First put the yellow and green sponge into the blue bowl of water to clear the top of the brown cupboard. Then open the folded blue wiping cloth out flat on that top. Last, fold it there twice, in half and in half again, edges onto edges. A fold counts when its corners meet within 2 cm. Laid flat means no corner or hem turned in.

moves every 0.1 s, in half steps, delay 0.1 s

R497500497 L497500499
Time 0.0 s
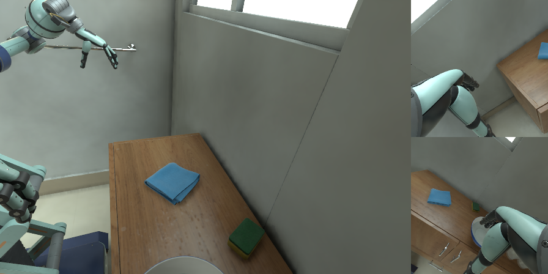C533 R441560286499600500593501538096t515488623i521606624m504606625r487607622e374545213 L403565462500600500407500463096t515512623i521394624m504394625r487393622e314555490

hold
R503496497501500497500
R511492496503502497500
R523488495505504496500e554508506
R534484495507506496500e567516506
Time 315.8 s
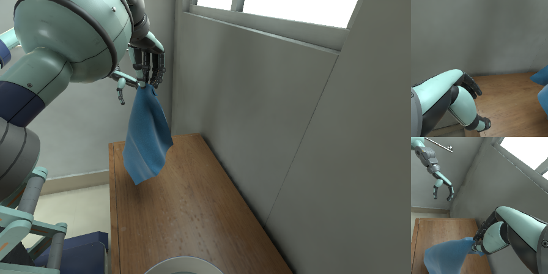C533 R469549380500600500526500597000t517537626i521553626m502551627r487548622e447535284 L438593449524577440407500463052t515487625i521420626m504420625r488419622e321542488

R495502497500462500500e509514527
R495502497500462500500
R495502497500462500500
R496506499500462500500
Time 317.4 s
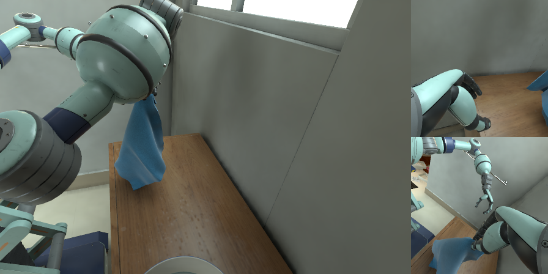C533 R468557380500600500454500589000t519538626i521554627m503549627r488542619e451545295 L438593449524577440407500463052t515487625i521420626m504420625r488419622e321542488

hold
hold
hold
hold
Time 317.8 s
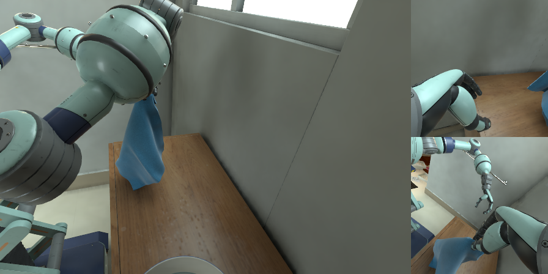C533 R468557380500600500454500589000t519538626i521554627m503549627r488542619e451545295 L438593449524577440407500463052t515487625i521420626m504420625r488419622e321542488

hold
hold
hold
hold
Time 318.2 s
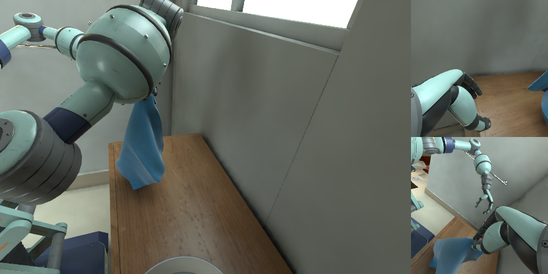C533 R468557380500600500454500589000t519538626i521554627m503549627r488542619e451545295 L438593449524577440407500463052t515487625i521420626m504420625r488419622e321542488

hold
hold
hold
hold
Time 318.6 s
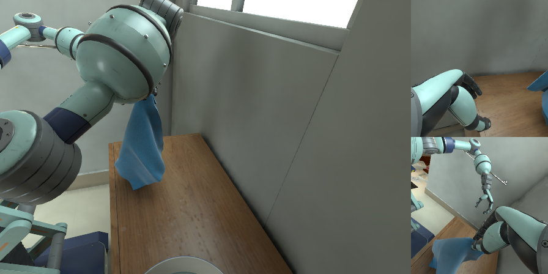C533 R468557380500600500454500589000t519538626i521554627m503549627r488542619e451545295 L438593449524577440407500463052t515487625i521420626m504420625r488419622e321542488

hold
hold
hold
hold
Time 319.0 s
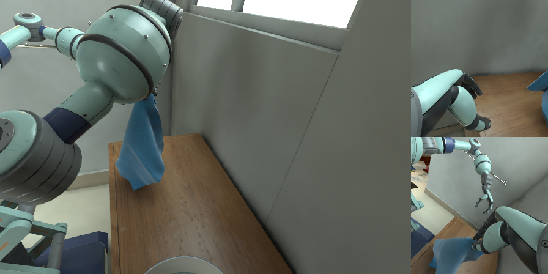C533 R468557380500600500454500589000t519538626i521554627m503549627r488542619e451545295 L438593449524577440407500463052t515487625i521420626m504420625r488419622e321542488

hold
hold
hold
hold
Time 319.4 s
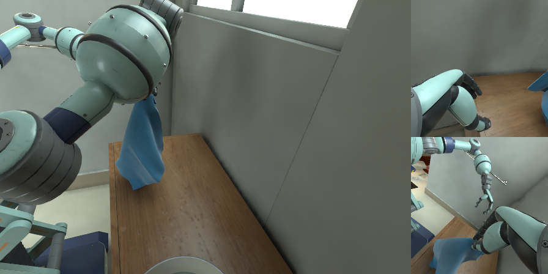C533 R468557380500600500454500589000t519538626i521554627m503549627r488542619e451545295 L438593449524577440407500463052t515487625i521420626m504420625r488419622e321542488

hold
hold
hold
hold
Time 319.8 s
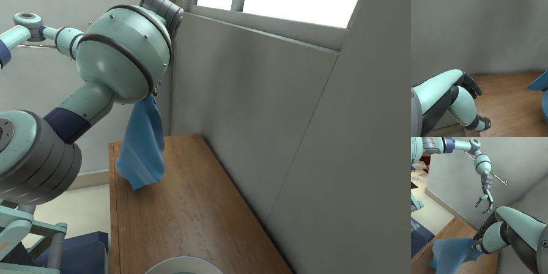C533 R468557380500600500454500589000t519538626i521555627m503549627r488542619e451545295 L438593449524577440407500463052t515487625i521420626m504420625r488419622e321542488

hold
hold
hold
hold
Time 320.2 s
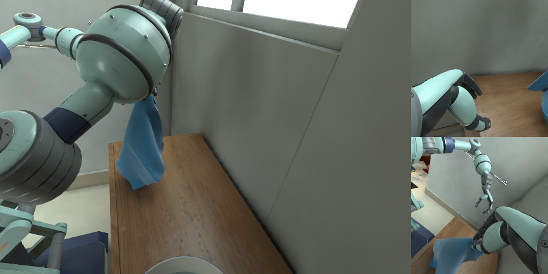C533 R468557380500600500454500589000t519538626i521555627m503549627r488542619e451545295 L438593449524577440407500463052t515487625i521420626m504420625r488419622e321542488

hold
hold
hold
hold
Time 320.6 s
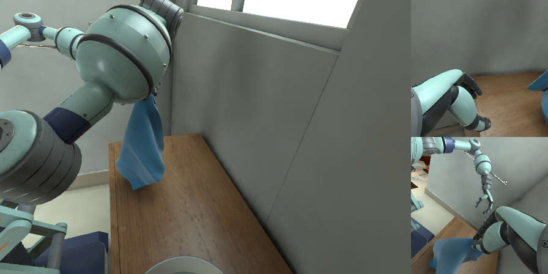C533 R468557380500600500454500589000t519538626i521555627m503549627r488542619e451545295 L438593449524577440407500463052t515487625i521420626m504420625r488419622e321542488

hold
hold
hold
R499496496
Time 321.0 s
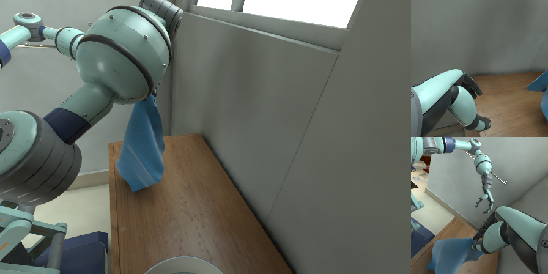C533 R468557380500600500454500589000t519538626i521555627m503550627r488542619e451545295 L438593449524577440407500463052t515487625i521420626m504420625r488419622e321542488

hold
hold
hold
hold
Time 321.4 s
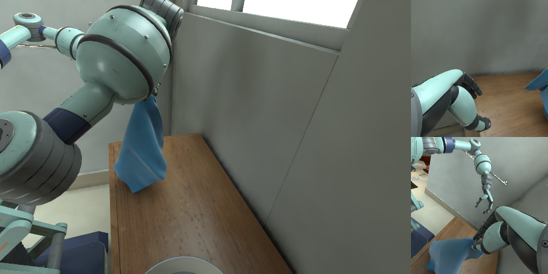C533 R468557380500600500454500589000t519538626i521555627m503550627r488542619e451545294 L438593449524577440407500463052t515487625i521420626m504420625r488419622e321542488

hold
hold
hold
hold
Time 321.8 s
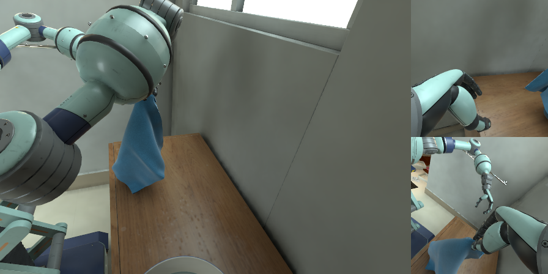C533 R468557380500600500454500589000t519538626i521555627m503550627r488542619e451545294 L438593449524577440407500463052t515487625i521420626m504420625r488419622e321542488

hold
hold
hold
hold
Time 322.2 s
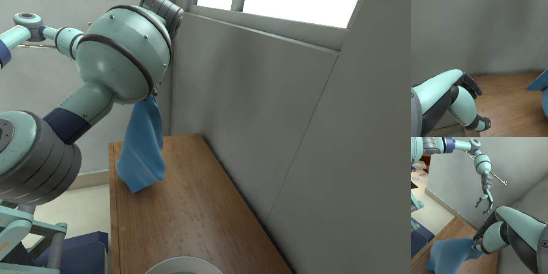C533 R468557380500600500454500589000t519538626i521555627m503550627r488542619e451545294 L438593449524577440407500463052t515487625i521420626m504420625r488419622e321542488

hold
hold
hold
hold
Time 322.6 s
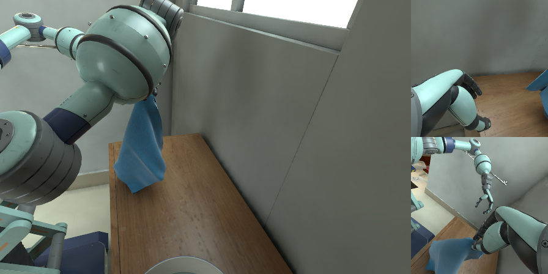C533 R468557380500600500454500589000t519538626i521555627m503550627r488542619e451545294 L438593449524577440407500463052t515487625i521420626m504420625r488419622e321542488

hold
hold
hold
hold
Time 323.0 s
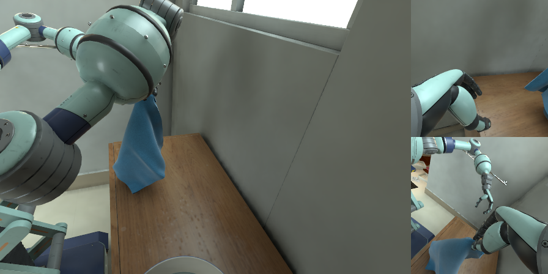C533 R468557380500600500454500589000t519538626i521555627m503550627r488542619e451545294 L438593449524577440407500463052t515487625i521420626m504420625r488419622e321542488

hold
hold
hold
hold
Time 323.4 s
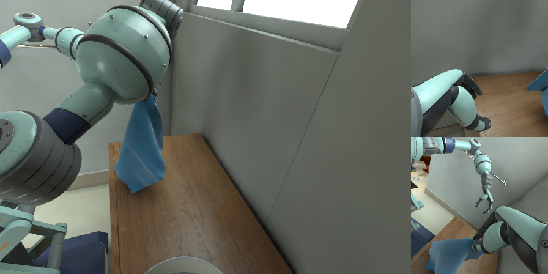C533 R468557380500600500454500589000t519538626i521555627m503550627r488542619e451545294 L438593449524577440407500463052t515487625i521420626m504420625r488419622e321542488

hold
hold
hold
hold
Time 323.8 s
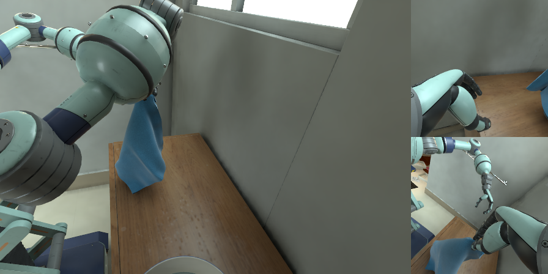C533 R468557380500600500454500589000t519538626i521555627m503550627r488542619e451545294 L438593449524577440407500463052t515487625i521420626m504420625r488419622e321542488

hold
hold
hold
hold
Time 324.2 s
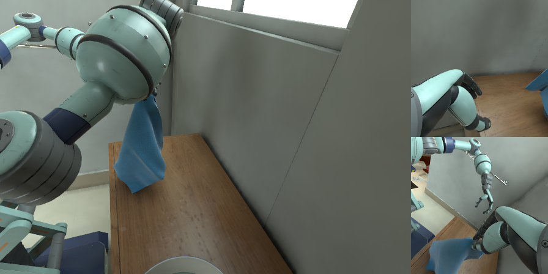C533 R468557380500600500454500589000t519538626i521555627m503550627r488542619e451545294 L438593449524577440407500463052t515487625i521420626m504420625r488419622e321542488

hold
hold
hold
hold
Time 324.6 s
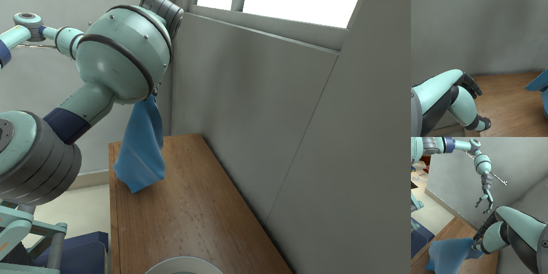C533 R468557380500600500454500589000t519538626i521555627m503550627r488542619e451545294 L438593449524577440407500463052t515487625i521420626m504420625r488419622e321542488

hold
hold
hold
hold
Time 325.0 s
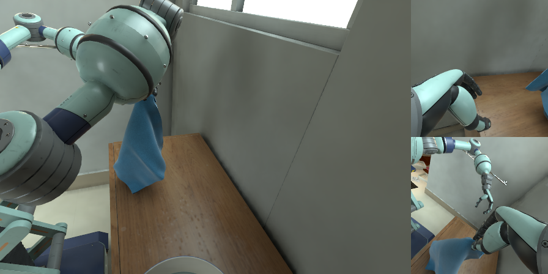C533 R468557380500600500454500589000t519538626i521555627m503550627r488542619e451545294 L438593449524577440407500463052t515487625i521420626m504420625r488419622e321542488

hold
hold
hold
hold
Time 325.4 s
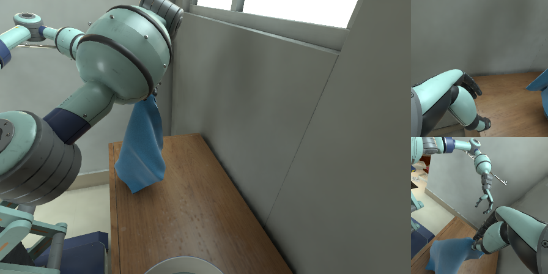C533 R468557380500600500454500589000t519538626i521555627m503550627r488542619e451545294 L438593449524577440407500463052t515487625i521420626m504420625r488419622e321542488

hold
hold
hold
hold
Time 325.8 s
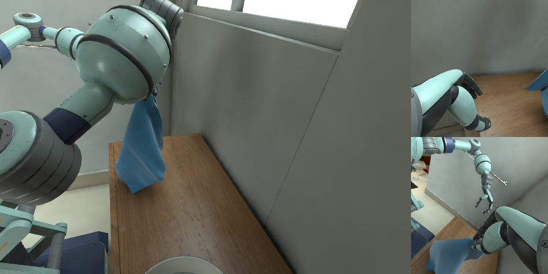C533 R468557380500600500454500589000t519538626i521555627m503550627r488542619e451545294 L438593449524577440407500463052t515487625i521420626m504420625r488419622e321542488

hold
hold
hold
hold
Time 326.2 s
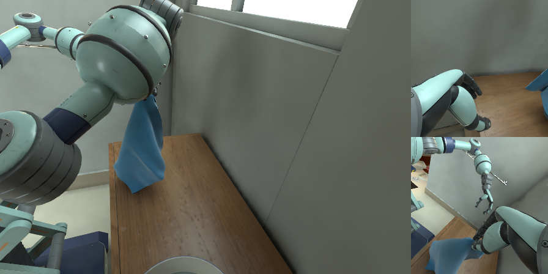C533 R468557380500600500454500589000t519538626i521555627m503550627r488542619e451545294 L438593449524577440407500463052t515487625i521420626m504420625r488419622e321542488

hold
hold
hold
hold
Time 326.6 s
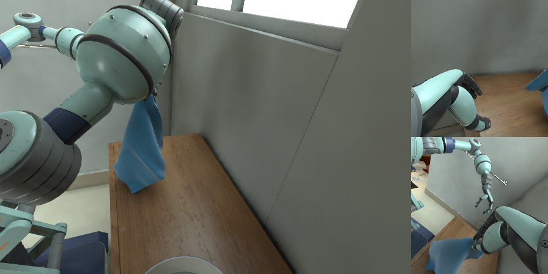C533 R468557380500600500454500589000t519538626i521555627m503550627r488542619e451545294 L438593449524577440407500463052t515487625i521420626m504420625r488419622e321542488

hold
L513502483496506499500t500496500i500503500m500503500r500503500
L531504467491512499500t500495500i500505500m500505500r500505500e568510501
L551510450485518499500t500495500m500505500r500505500e593528502
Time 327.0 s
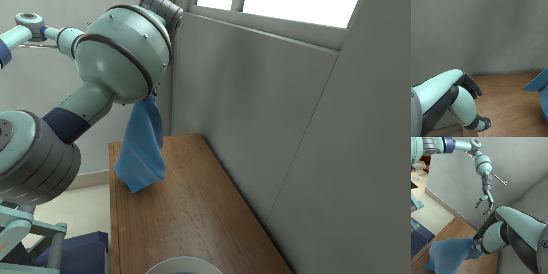C533 R468556380500600500454500589000t519538626i521555627m503550627r488542619e451545294 L440593447522575438406499465048t515485625i520422626m504421625r488421622e323542488

L565512439482522497500t501496500m500501500e608540497
L573514432480526496500t501488498i500507499m500503499e619556491
L574512430478526497500t500500499i501501500m500501500e623570484
L573512428478526497500t500502500e618578475
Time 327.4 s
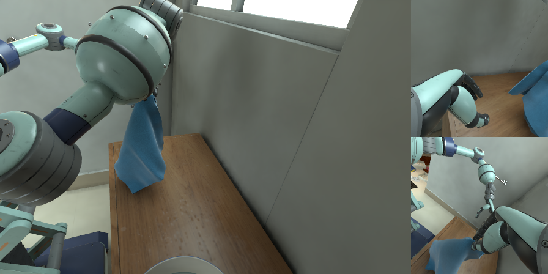C533 R468557380500600500454500589000t519538626i521555627m503550627r488542619e451545294 L454596434511566426402497482034t515476624i521428625m504426625r488425622e341548487

L573512428477526495500i500497500e618580462
Re500502519 L573514428478526497500e620596449
L574508430480526496500e618606435
L559508441482522495500e602592431
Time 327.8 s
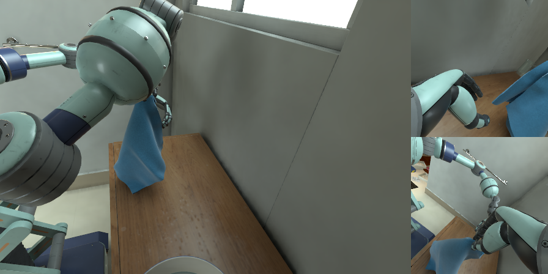C533 R468557380500600500454500589000t519538626i521555627m503550627r488542619e451546294 L470598418496553415400498503040t515481624i521426625m504426625r488425622e362563481

L537512452484518497500e576576436
L520508458491510499500
L510504459
L501504458
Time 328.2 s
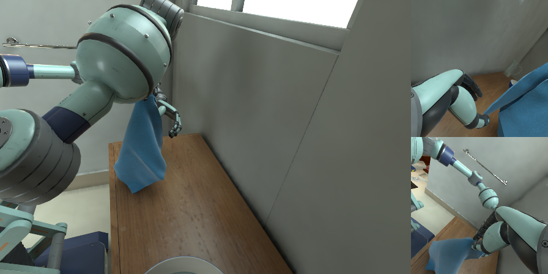C533 R469557380500600500454500589000t519538626i521555627m503550627r488542619e451545294 L478600408487545412401500514040t515481624i521426625m504426625r488425622e376577471

L496506455
L492508456
L491508459
L492508461
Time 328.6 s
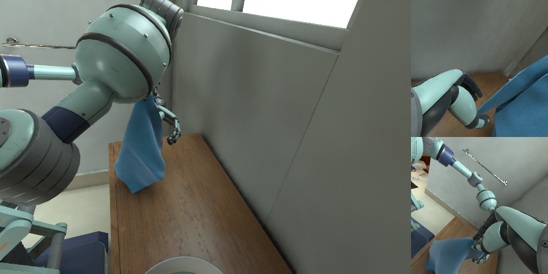C533 R468557380500600500454500589000t519538626i521555627m503550627r488542619e451545294 L477602399488545412401500514040t515481624i521426625m504426625r488425622e378578470

L493504465
L493502477
hold
hold
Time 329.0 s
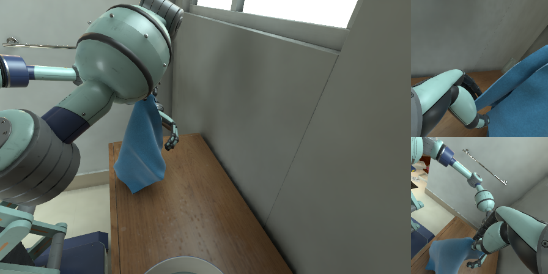C533 R468557380500600500454500589000t519538626i521555627m503550627r488542619e451545294 L477603393488546412401500514040t515481624i521426625m504426625r488425622e379579469

hold
hold
hold
L497496499
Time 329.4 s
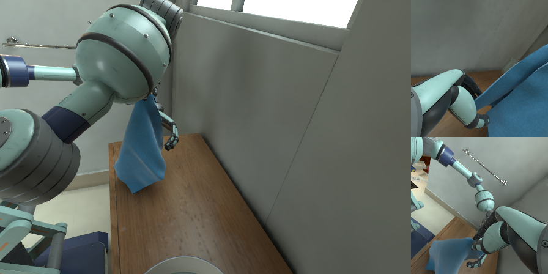C533 R468557380500600500454500589000t519538626i521555627m503550627r488542619e451545294 L477603394488545412401500514040t515481624i521426625m504426625r488425622e379579469

L498496501
hold
hold
hold
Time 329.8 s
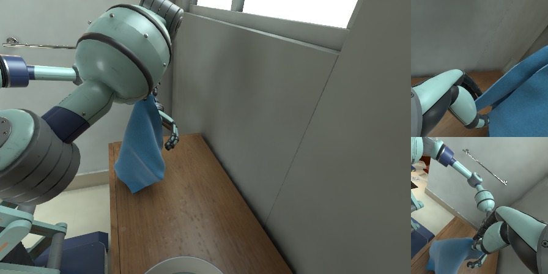C533 R468557380500600500454500589000t519538626i521555627m503550627r488542619e451545294 L477603394488545412401500514040t515481624i521426625m504426625r488425622e379579469

hold
hold
hold
hold
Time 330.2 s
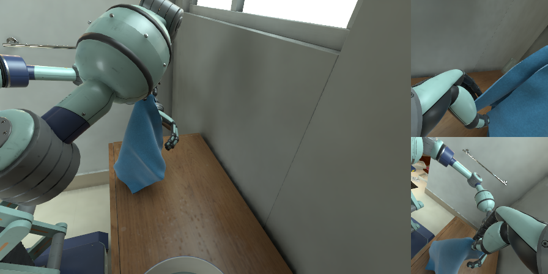C533 R468557380500600500454500589000t519538626i521555627m503550627r488542619e451545294 L477603394488545412401500514040t515481624i521426625m504426625r488425622e379579469

hold
hold
hold
hold
